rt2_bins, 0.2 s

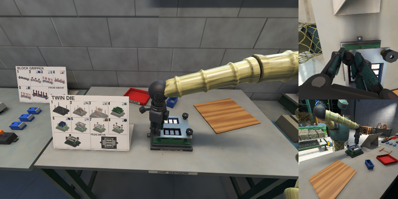R 560 -47 138, 0 0 -100, 92 -40 0, 31. Base. Camera 136 -2 659, 79 -1 -62, -1 -100 0

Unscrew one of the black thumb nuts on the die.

0 128 128 128 128 128 128 153 128 128 128
